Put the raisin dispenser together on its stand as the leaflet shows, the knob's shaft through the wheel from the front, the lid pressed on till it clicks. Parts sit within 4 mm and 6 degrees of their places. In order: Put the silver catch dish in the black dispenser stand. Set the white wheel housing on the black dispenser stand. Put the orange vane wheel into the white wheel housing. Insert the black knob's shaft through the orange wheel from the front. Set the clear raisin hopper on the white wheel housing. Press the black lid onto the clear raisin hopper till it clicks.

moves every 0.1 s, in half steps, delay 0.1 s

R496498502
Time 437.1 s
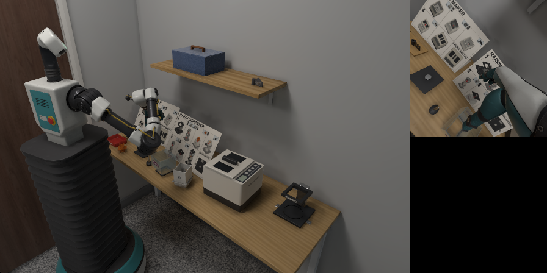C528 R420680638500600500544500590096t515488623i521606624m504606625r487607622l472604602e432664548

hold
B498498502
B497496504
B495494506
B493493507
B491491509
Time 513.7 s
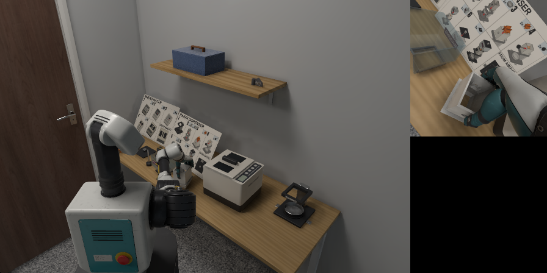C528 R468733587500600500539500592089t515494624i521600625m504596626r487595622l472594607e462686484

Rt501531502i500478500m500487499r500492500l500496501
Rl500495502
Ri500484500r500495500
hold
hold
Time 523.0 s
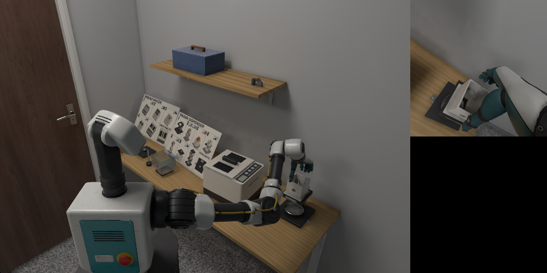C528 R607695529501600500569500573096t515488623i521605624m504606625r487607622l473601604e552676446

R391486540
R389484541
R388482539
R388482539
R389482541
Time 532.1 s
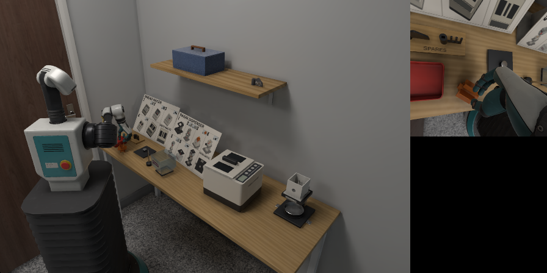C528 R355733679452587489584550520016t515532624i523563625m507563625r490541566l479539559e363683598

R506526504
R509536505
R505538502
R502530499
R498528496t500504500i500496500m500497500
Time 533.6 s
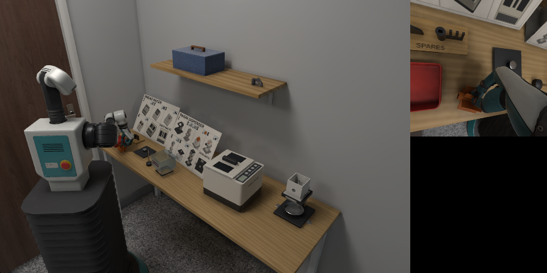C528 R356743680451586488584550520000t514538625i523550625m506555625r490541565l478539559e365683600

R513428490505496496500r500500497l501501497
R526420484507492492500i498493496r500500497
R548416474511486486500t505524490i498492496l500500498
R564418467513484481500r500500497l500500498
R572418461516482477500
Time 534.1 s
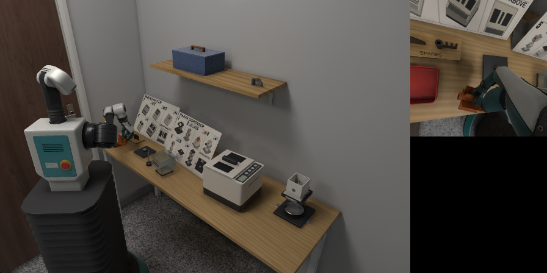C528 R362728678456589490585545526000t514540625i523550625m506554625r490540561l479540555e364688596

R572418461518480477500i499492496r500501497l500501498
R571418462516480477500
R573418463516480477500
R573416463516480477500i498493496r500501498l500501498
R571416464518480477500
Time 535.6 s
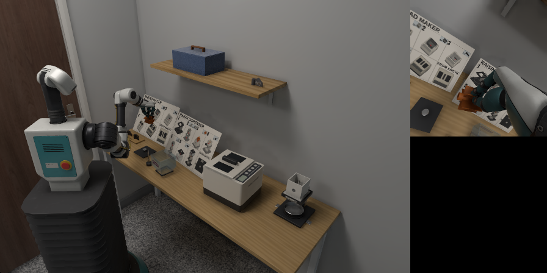C528 R412676655504598520571483568000t514539625i524549625m506554625r490543556l478542551e381700591

hold
R497496497
hold
Rt506525490i497493496 B500497497
B499491490
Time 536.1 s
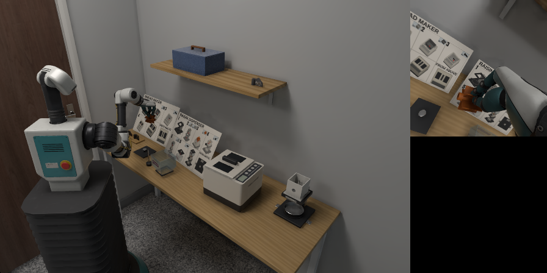C528 R413675654504598520571483568000t514539625i524549625m506554625r490543556l478542551e382700591

B498482481
B497473471
B496465462
B495459455
B493453449
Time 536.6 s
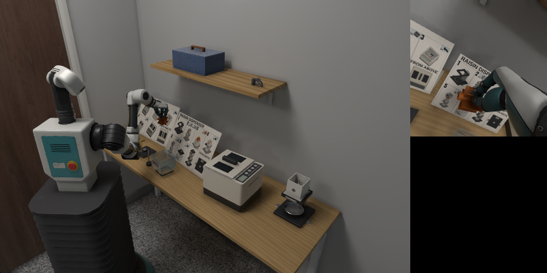C528 R437675646506598520577483561000t514539625i523550625m506554625r490543556l478542551e398700587

B492449445
B492446441
B492446440
B492445439
B492448443
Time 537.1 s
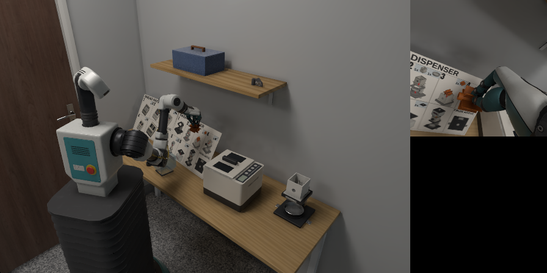C528 R488675621510598518588483544000t514539625i523550625m506554625r490543556l478542551e436700572

B493450445
B494455451
B495461457
B496468465
B497476474
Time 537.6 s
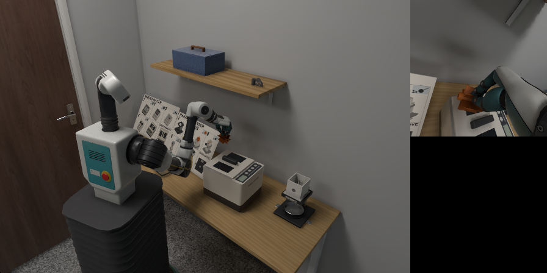C528 R529675588513598516595483527000t514539625i523550625m506554625r490543556l478542551e471700548

B498484483
Rt507525489
hold
hold
hold
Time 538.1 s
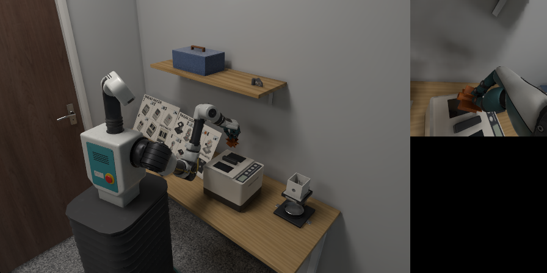C528 R534675583514598516595483524000t515540625i523550625m506554625r490543556l478542551e475700544

hold
hold
hold
hold
hold
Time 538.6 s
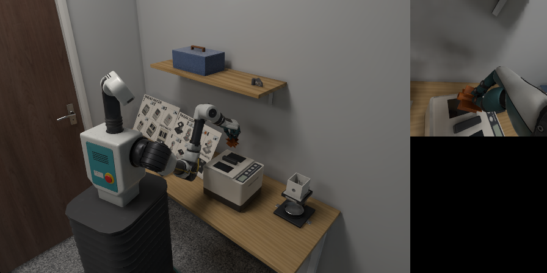C528 R535675583514598516595483524000t515540625i523550625m506554625r490543556l478542551e476700544

R519500494497508499500
R543504488493518499500
R571506477491528500500
R584506471491532500500
R594506465490536498500
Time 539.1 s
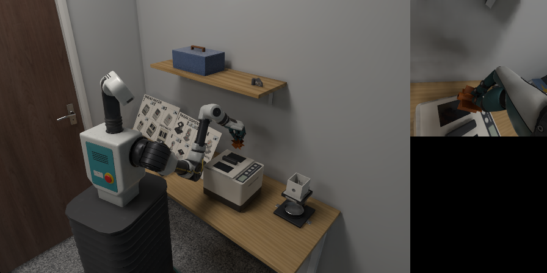C528 R546677579516598508598484510000t515540625i523550625m506554625r490543556l478542551e486699540

R595506462490538498500
R594504456491540500500
R592502452494540501500
R593498448496540500500
R590496447497540499500
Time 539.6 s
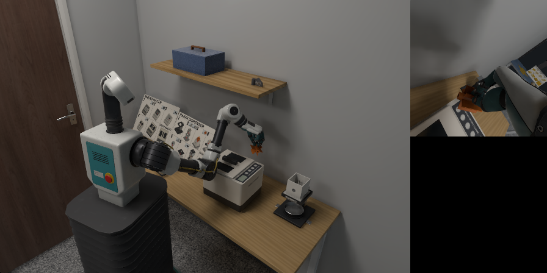C528 R567679570516599497597484483000t515540625i523550626m506554625r490543556l478542551e499694535

R585494445497540499500
R578496443499538498500
R565494445501532497500
R555494447501528497500
R552492446503528497500
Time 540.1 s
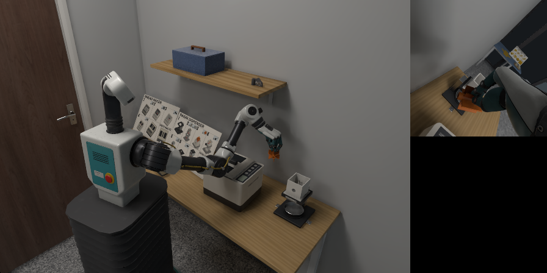C528 R588679555515599492587483453000t515540625i523550626m506554625r490543556l478542551e512684529

R555494442504530498500
R560490434507534497500
R562490424507538497500
R557488417509540496500
R550492416510538498500
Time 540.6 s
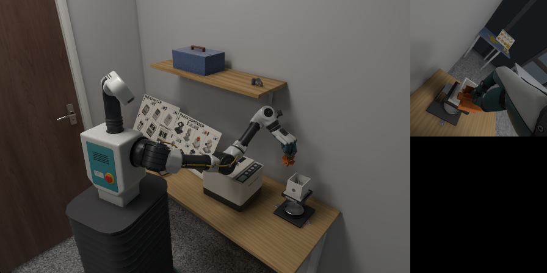C528 R602678540514599493569485429000t515540625i523550626m506554625r490543556l478542551e520675524

R540502423510534498500
R532514435508528499500t507526489i498493497
R517528460506516499500
R505534482
R497526497
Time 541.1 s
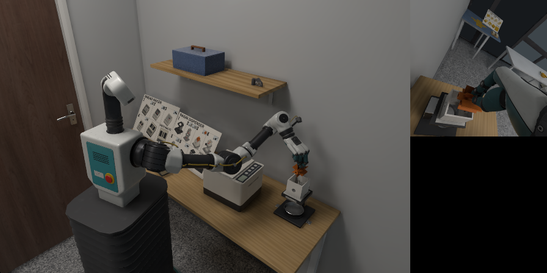C528 R610683527513599497555490417000t515540625i523550626m506554625r490543556l478542551e525672517

R496510500
hold
hold
R502508499494496505500
R507522501489494509500
R506530504490492511500
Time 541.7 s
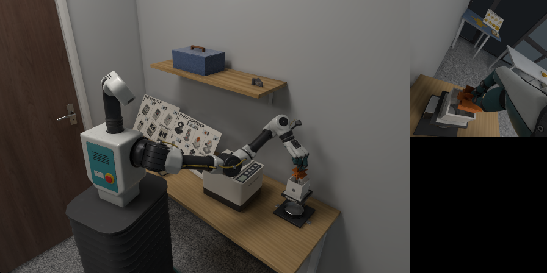C528 R610685527513599496555489417000t515540625i523550626m506554625r490543556l478542551e524673517

R502526504493494508500
R501522502
R501518502
R500514500503500497500
R498510501506500493500
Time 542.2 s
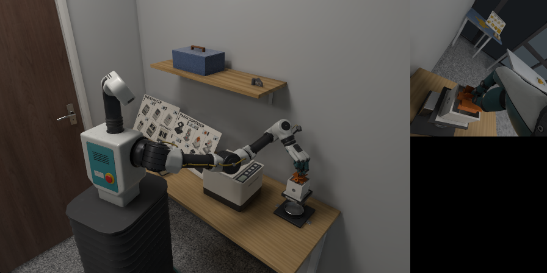C528 R612692528507599490559488420000t515540625i523550626m506554625r490543556l478542551e524672519

R496510495509500490500
R492510493512500488500
R490518491509500491500
R490524493
R494530496502500499500
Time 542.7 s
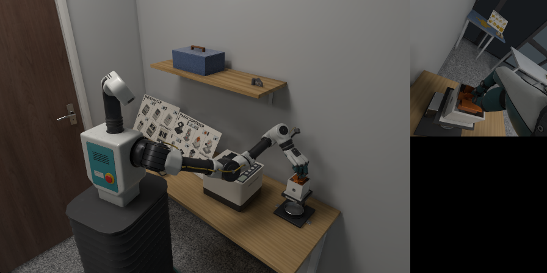C528 R611697527514599497558489420000t515540625i523551626m506554625r490543556l478542551e523681513

R497530497
R497530497
R495528498
R496518500
hold
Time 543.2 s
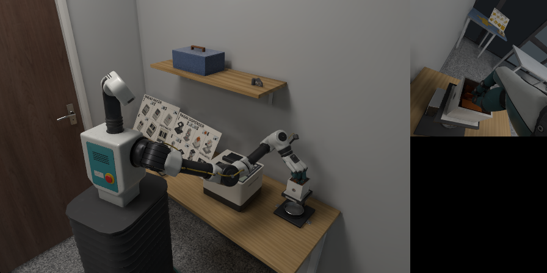C528 R611704527514599498558490420000t515540625i523551626m506554625r490543556l478542551e522684511

hold
hold
R497484499t504513495i499497499m500495498
R497468499t500499500i500501500m500499500
R499448498t500498500i500502501m500502500
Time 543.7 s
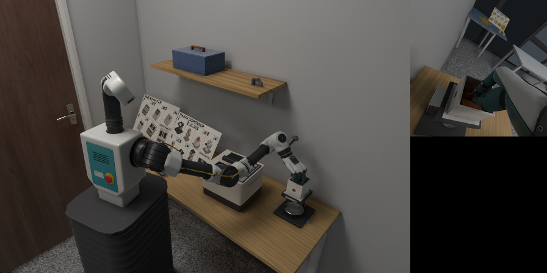C528 R611704527514599498558490420000t515539625i523551626m506554625r490543556l478542551e522683511

R499438498t500497500i500504501m500504500
R499428498t501496500i501511501m500507500r500499502l500499501
R497428499t501497499i500507498r501497503l501497503
R497436497t500499499i501507499m500501500r500498506l501498505
R494450496i501502499m500498500r500499504
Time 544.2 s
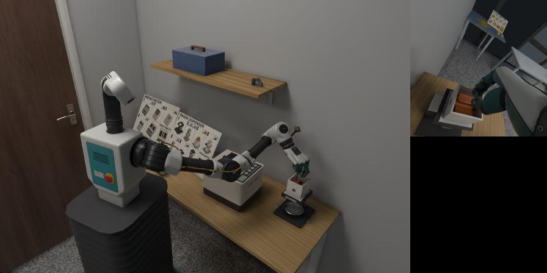C528 R612691527514599498558490420010t515534625i523557626m506561625r490541558l478540552e524677514

R494470496t500501500r500500503l500500502
Ri500499500r500500502l500500502
Rr500500502
R497496499r500500502
Rr500500502l500500502
Rr500500502 B500502500
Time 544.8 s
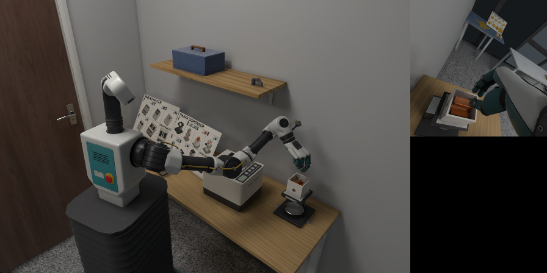C528 R611685527514599497558490420009t515535624i524559625m506559625r490540564l478539557e525675515

Rr500500502 B500507502
Rl501500501 B499515504
B499523506
B498531508
B498539511
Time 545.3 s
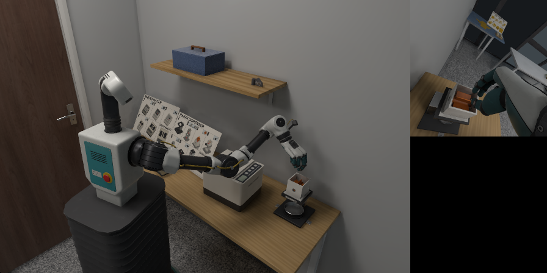C528 R606686531514599498559490420009t515535624i524559625m506559625r490540566l479539559e520675518

B498546513
B498552514
B497558515
B496564517
B496566518
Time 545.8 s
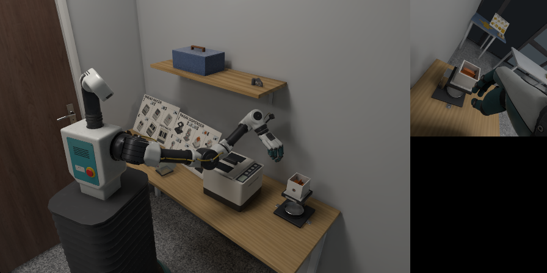C528 R582686550514599498563490423009t515535624i524559625m506559625r490540566l479539559e496675533

B496570519
B496572519
B495574519
B495577520
B495576520
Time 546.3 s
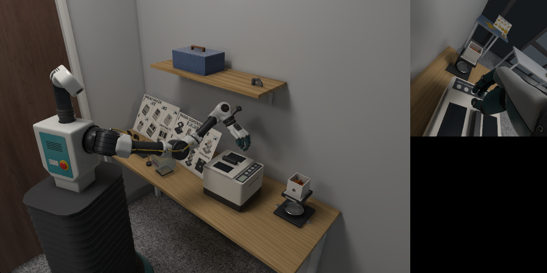C528 R545686575514599499568490427009t515535624i524559625m506559625r490540566l479539559e460675552

B496574520
B496571520
B496568519
B496565517
B496559515
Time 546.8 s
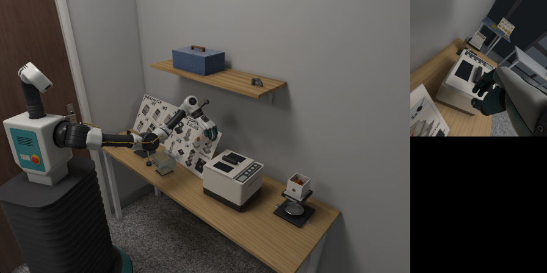C528 R504686599514599500573490432009t515535624i524559625m506559625r490540566l479539559e422674571

B497555515
B497550514
B498542511
B498534509
B499527507
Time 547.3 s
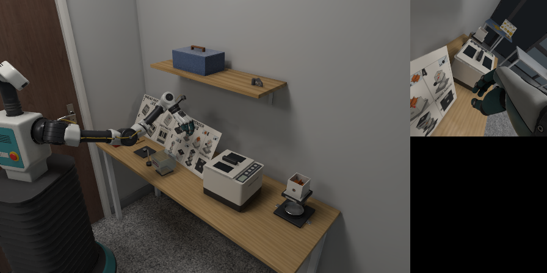C528 R474685614515599501576489436009t515535624i524559625m506559625r490540566l479539559e393674581

B499519505
B499511503
hold
hold
hold
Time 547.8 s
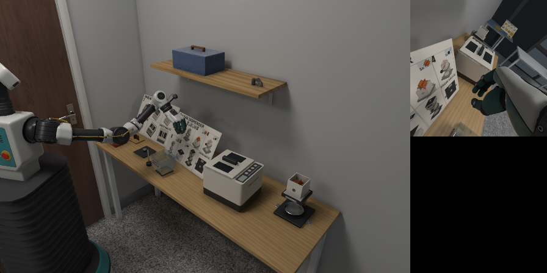C528 R464685618515599501577490437009t515535624i524559625m506559625r490540566l479539559e384674585

hold
hold
hold
hold
hold
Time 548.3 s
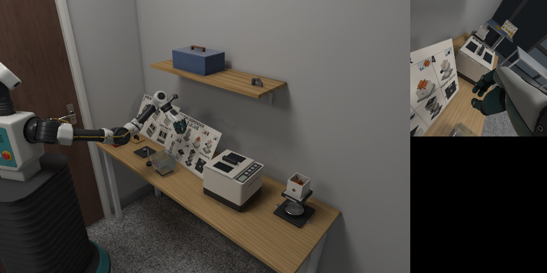C528 R464685619515599501577489437009t515535624i524559625m506559625r490540566l479539559e384675585

hold
Rt500496501i500506502m500498498
Rt500483503i499520504m499488487
Rt500466501i496535501m499482468
Rt500460498i493537496m500489459
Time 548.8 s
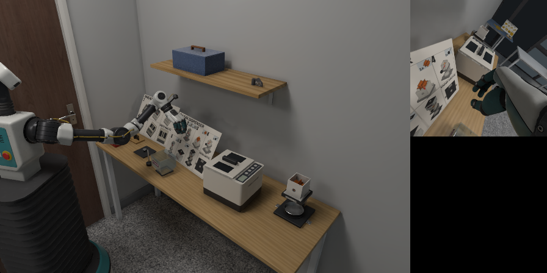C528 R464685618514599501577490437022t515525627i523573629m505550617r490540566l479539559e384675585

Rt500469496i493527495m501497468
Rm501501483
hold
Ri499501500m500501496
hold
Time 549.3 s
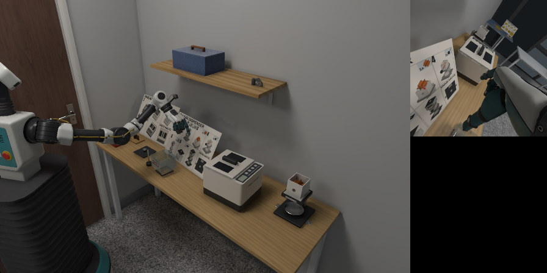C528 R464685618514599501577490437071t515488623i516606624m506542576r490540566l479539559e384675585

hold
R481508511502502495500t500504501i499492502
R465522524503504492500t500511502i500488502
R445540544505506487500t500514501i500485501
R434548554508506483500t500513500i500488500
R422558557511506480500t500509500i500491500
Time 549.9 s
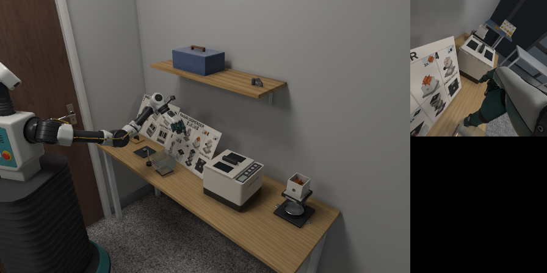C528 R458691624521598503575486435052t515500625i515591626m506544574r490540566l479539559e378682586

R416558553515508480500
R409558547518508481500t500503500
R405556542520510482500t500509500i500492500m500500498r500500498l500500499
R400554536521510484500t500501500i500498500m501500500r500501500l499500500
R401546529522510486500t501510499i501490499m500500498r500500498l500500499
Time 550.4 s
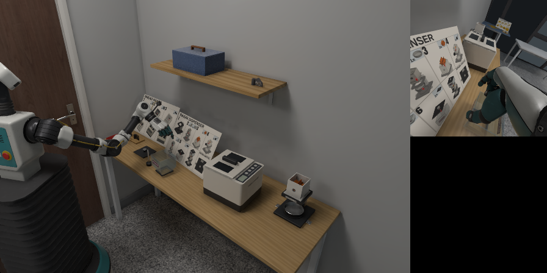C528 R438705637537592514567484428037t515511625i515581626m506544573r490540565l479539559e363699586

R409540517521510488500t500498500i500504500m500500501r500500501l500500501
R418536508517510490500
R421538496517512490500
R417548487517514490500
R416560474519518489500
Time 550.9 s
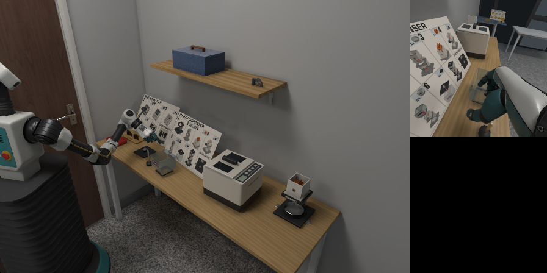C528 R420714641546586524561489421039t515510625i515584626m506544574r490540566l478539560e351708583

R419570466517520488500
R433572467515516489500
R447568475513512490500
R458566479513508490500
R460568483513506490500
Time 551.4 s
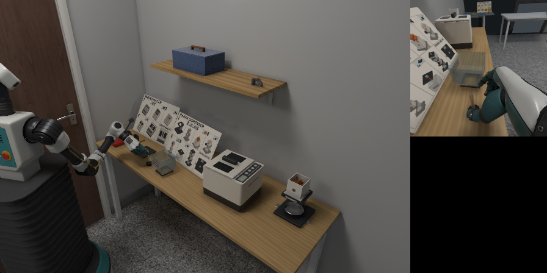C528 R403732634558577529548496412039t515510625i515584626m506544574r490540566l478539560e334720572

R466564482511504491500
R472550486509502491500
R483528490
R492510497
hold
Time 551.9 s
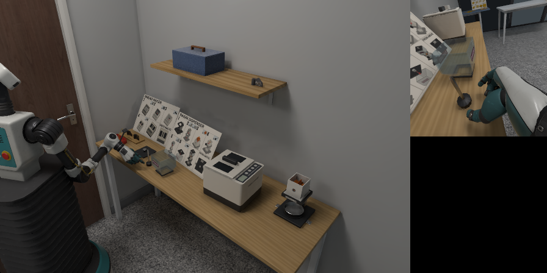C528 R397743631563571532546500411039t515510625i515584626m506544574r490540566l478539560e328723566

hold
hold
hold
R513508505
R527522512502502499500
R536530517
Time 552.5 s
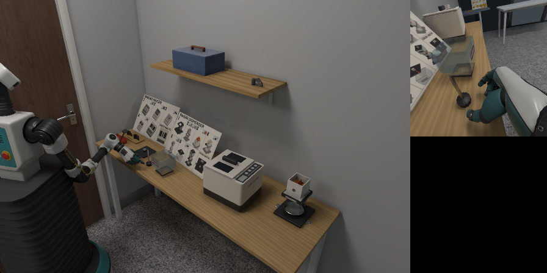C528 R398744632563571532546500411039t515510625i515584626m506544574r490540566l478539560e328723566

R533530516
R525526513
R519522509t500504500i500496500
R514516507
R510510507i500496500
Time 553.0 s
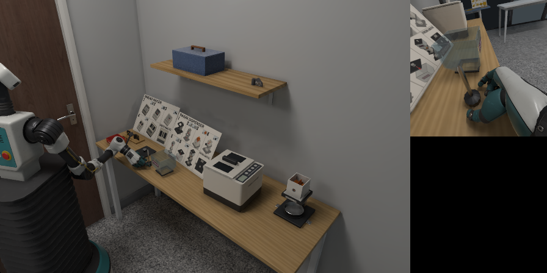C528 R405752635564570532545500411038t515510625i515583626m506544574r490540566l478539560e333721570

R505504502t500500499i500499500
Rt501507499i501492499m500500499r500500499l500500499
Rt500502500i500498500m500499500r499500500l501500500
R497496499t500508500i500491499m500500499r500500499l501500499
Rt500503500i500496500m500500501r500500501l501500500
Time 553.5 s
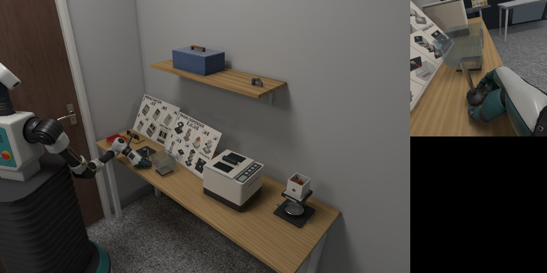C528 R407754636563570532545500411028t515517624i516575625m506544574r490540566l479539559e334720571

Rt500510500i500495500
Rt500503500i500496500m500500501l500500501
hold
Rt501512497i502485496m500500497r500500497l500500498
Rt502523494i503476493
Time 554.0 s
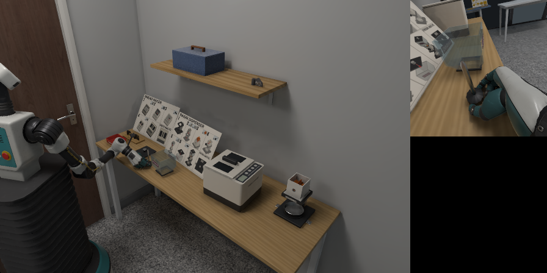C528 R407754636563570532545500411021t515521625i515572625m506543574r490540566l479539560e334720571

Rt502527492i503474491m500500497r500500497l501500497
Rt502528491i503473491m500500497r500500497l501501497
Rt502528491i504473491m500500497r500500497
Rm500500497r500500497l500500498
Rm500500497r500500497l500500498
hold
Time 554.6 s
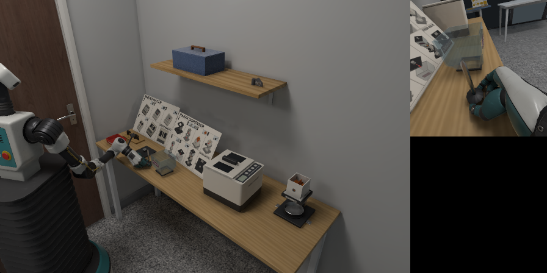C528 R407754636563570532545500411019t515523624i514570625m506543567r490540560l479540554e334720571

Rm500500497r500501497l500501498
R497484499
R497462499
R498438501496494500500m500501498r500501499l500501499
R498426505490488502500
R497424512482480504500
